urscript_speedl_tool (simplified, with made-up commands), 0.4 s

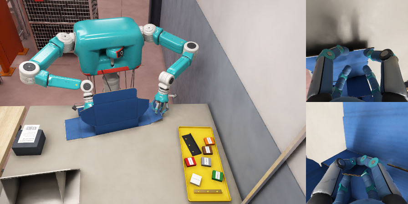R -264 1023 856, 20 82 -54, 50 39 78, 0, tips 0 -6 123, 7 0 122, 0 8 123, -7 0 122. L 103 1016 966, -14 94 -31, 90 -1 -45, 40, tips 0 26 123, 30 0 124, 0 -27 123, -27 0 123. Base. Camera 1061, 5 70 72, 100 -7 0

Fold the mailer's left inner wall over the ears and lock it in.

right: speedl(in_tool([0.000, 0.000, 0.000, 0.00, 0.00, 0.00]), a=5)
right: rq_move(255)
right: set_thumb([0.000, 0.000, 0.000])
right: set_index([0.000, 0.000, 0.000])
right: set_middle([0.000, 0.000, 0.000])
right: set_ring([0.000, 0.000, 0.000])
left: speedl(in_tool([-0.011, -0.005, -0.011, 0.00, 0.00, 0.00]), a=5)
left: rq_move(175)
left: set_thumb([0.000, 0.000, 0.000])
left: set_index([-0.003, 0.000, 0.000])
left: set_middle([0.000, 0.000, 0.000])
left: set_ring([0.000, 0.000, 0.000])
set_base([0.000, 0.000, 0.000])
